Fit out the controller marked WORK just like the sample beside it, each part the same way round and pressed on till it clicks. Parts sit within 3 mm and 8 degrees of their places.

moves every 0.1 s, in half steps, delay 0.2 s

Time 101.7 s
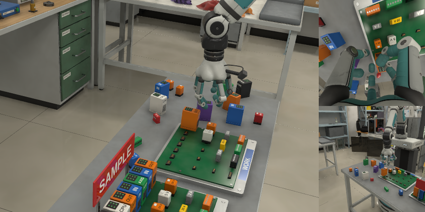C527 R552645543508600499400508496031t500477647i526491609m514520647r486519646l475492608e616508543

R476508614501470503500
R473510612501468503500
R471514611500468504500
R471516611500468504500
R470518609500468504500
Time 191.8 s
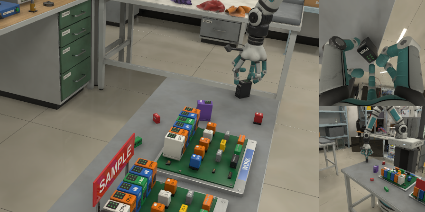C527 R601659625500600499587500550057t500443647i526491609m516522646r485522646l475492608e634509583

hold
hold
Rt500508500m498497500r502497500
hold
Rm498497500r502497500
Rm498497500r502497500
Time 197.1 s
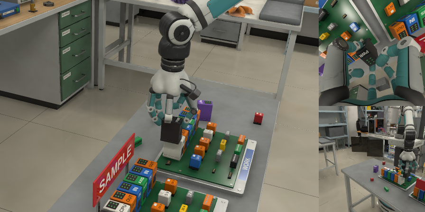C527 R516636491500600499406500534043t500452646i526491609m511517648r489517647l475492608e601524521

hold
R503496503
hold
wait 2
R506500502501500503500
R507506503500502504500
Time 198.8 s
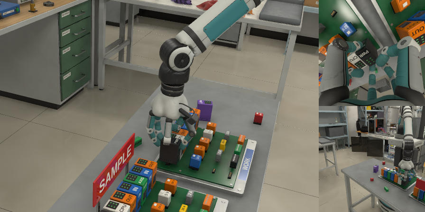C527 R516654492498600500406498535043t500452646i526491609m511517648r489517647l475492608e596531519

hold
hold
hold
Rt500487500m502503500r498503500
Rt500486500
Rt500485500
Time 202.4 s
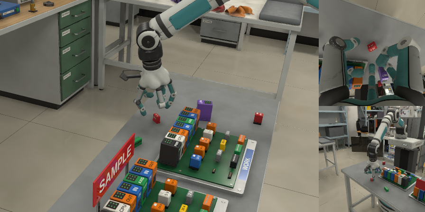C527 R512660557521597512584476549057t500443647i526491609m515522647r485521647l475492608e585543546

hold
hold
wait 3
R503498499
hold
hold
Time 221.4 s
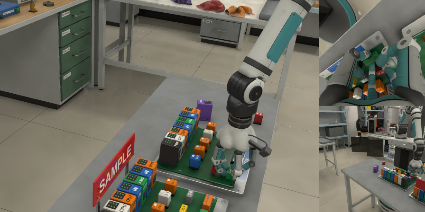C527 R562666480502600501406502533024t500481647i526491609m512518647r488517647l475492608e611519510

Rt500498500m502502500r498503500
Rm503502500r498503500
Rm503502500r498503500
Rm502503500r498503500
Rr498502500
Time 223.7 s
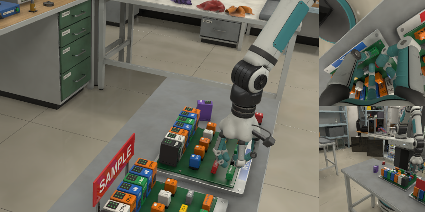C527 R562659480500600500406500533025t500485647i526491609m514519647r486519647l475492608e615515512

Rm498497500r502497500
Rm498497500r502497500
Rt500501500m498497500r502497500
Rm498497500r502497500
Rm498497500r502497500
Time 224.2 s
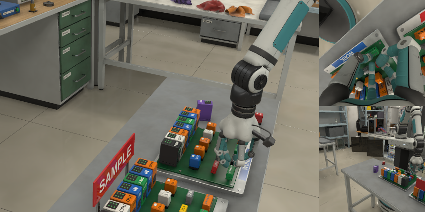C527 R562659480500600500406500533015t500491646i526491609m511515647r489515647l475492608e615515512

Rm498497500r502497500
Rm498497500r502497500
Rm498497500r502497500
Rm498497500r502497500
Rm498497499r502497500
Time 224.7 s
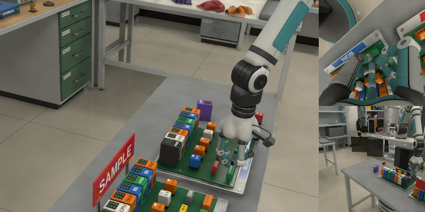C527 R562659480500600500406500533008t500492647i526491609m508511648r492511648l475492608e615515512

Rm497497499r503497499
hold
Rm498498499
hold
Rr502499499
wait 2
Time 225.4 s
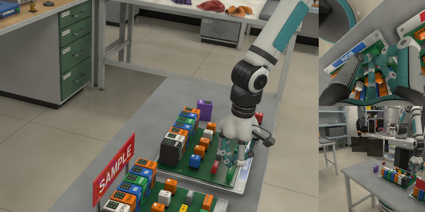C527 R562659480500600500406500533002t500492647i526491609m507507647r493507648l475492608e615515512

R502506501
R502514501
R502518501
R502518501
R502516501
R504520502m498501500r502501500
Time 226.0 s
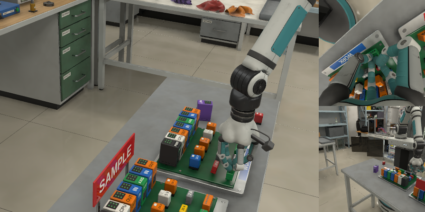C527 R562662480500600500406500533002t500492647i526491609m506507647r493507647l475492608e613516511

Rm498501500r502501500
R506518502
R506502500t500503499
R507486505t500503498
R511478520t500502499
R515476537t500499500
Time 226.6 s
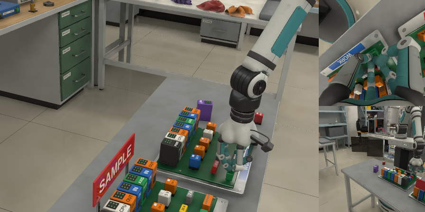C527 R562662480500600500406500533001t500492647i526491609m506506646r493506647l475492608e613517511

R521486552
R522496561
R517504548
R512510529
R508518512
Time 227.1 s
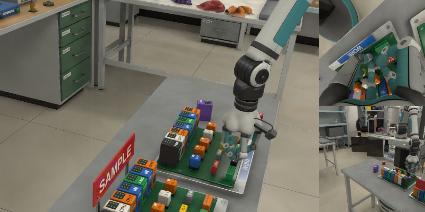C527 R566659490500600500406500533002t500492646i526491609m506507647r493507647l475492608e617511517

R503522503
R502520501
R504518502m499501500
R504520502500500500500m499501500r501501501
R506516500
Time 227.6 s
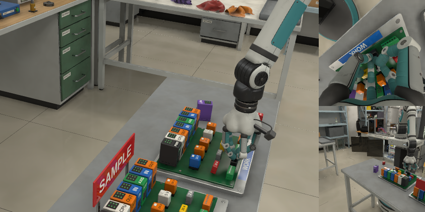C527 R567662494500600500406500533000t500492647i526491609m506505646r493505646l475492608e615513518

R506502500t500502500m499502501
R507486503r501502501
R510478517
R513476536t500500499
R521486554
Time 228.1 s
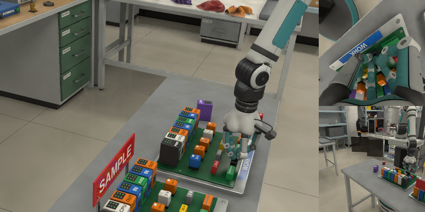C527 R567661494500600500406500533001t500492647i526491609m506506647r493506647l475492608e616512518

R522496561
R517504548
R510510528
R506518511t500500501
R503522503
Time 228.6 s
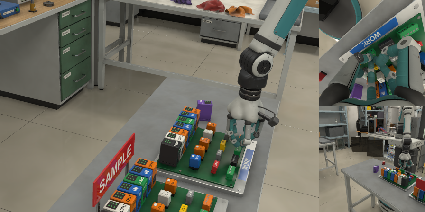C527 R572659507500600500406500533002t500492646i526491609m506506647r492506647l475492608e619508525

R502520501
R504518502
R504518500t500501499r501501501
R504516500
R504502500t500502498
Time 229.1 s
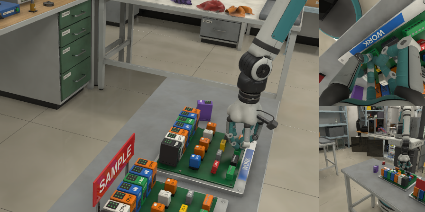C527 R572662508499600500406499533000t500492647i526491609m506505646r492504646l475492608e616509525

R507486503
R510478517t500501500
R513476536
R521486554t500500501
R522496561
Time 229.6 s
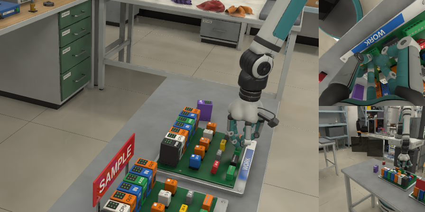C527 R573660509500600500406500533001t500492646i526491609m506506647r492506647l475492608e619508526

R517504548
R512512529
R506518511
R503522503
R502520501
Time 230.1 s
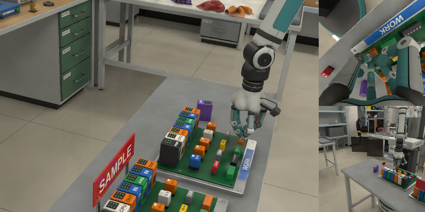C527 R577660522500600500406500533001t500492647i526491609m506506647r492506647l475492608e620505532

R504520502
Rt500501499m499501500
Rt500502498
Rt500502497
hold
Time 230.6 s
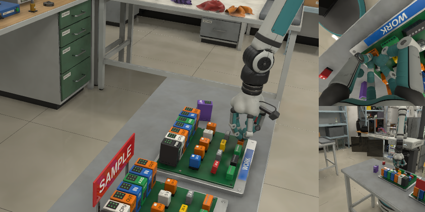C527 R577662522499600500406499533001t500491647i526491609m506505646r492504646l475492608e618507532

R506516500t500504498
R508500501
R506486500
R494476504t500500501
R483474510
R463482515
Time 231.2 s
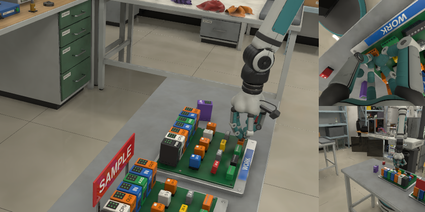C527 R577661522500600500406500533001t500493646i526491609m506506646r492506647l475492608e619506532

R451492519
R462502514
R479510509
R494518504
R499520502
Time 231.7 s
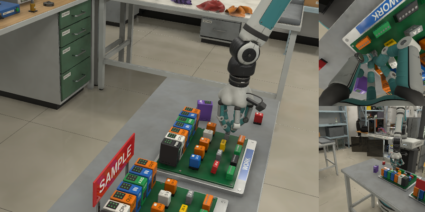C527 R567659526500600500406500533002t500492647i526491609m506506646r492506647l475492608e618507534

R504520502
R504522500
R507518499
R507514499
R507500499t500501499
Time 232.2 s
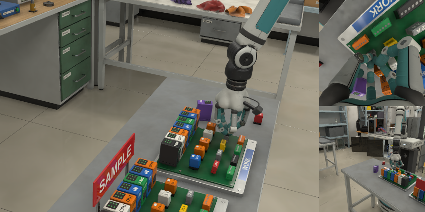C527 R566661526499600500406499533000t500492647i526491609m506505646r492504646l475492608e614509534

R506486496t500502499
R498478484t500501499r501500500
R492476468
R486486451t500500501
R482496440
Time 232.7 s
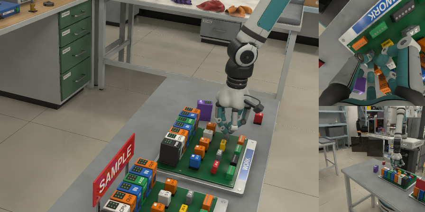C527 R565658523500600500406500533001t500492646i526491609m506506646r492505647l475492608e616508534

R487506453
R493510475t500500499
R498516490t500500499
R501522498
R504520502
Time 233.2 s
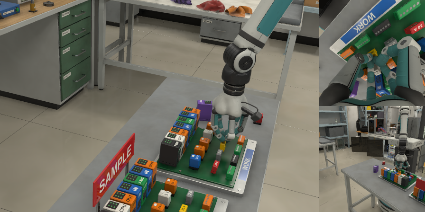C527 R561659512500600500406500533001t500492647i526491609m506506646r492505647l475492608e614510528

R504522502
hold
R506514500r501502501
R506500500t500502500
R505484498t500503499
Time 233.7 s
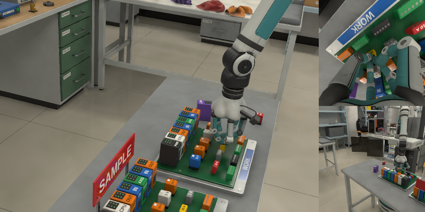C527 R561662512499600500406499533000t500491647i526491609m506504645r492502645l475492608e612512527

R498476484t500502499
R492476468t500500499
R486486451
R481496442
R484504454
